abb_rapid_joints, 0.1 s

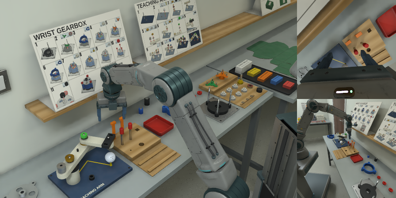R joints 51 30 -15 84 6 59 26, 336 -520 172, 4 -15 -99, -100 4 -4, 91. Torso joints 430. Base. Camera 473 632 989, -21 -82 -54, -97 25 0
MoveAbsJ [51.0,29.8,-14.9,83.6,6.3,58.8,26.3], vmax, fine, tool0;
g_MoveTo 90.7;
Set_torso [429.8];
Set_base [0.0,0.0,0.0];

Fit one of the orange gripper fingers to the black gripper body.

MoveAbsJ [55.2,31.0,-11.0,82.0,5.5,58.0,9.8], vmax, fine, tool0;
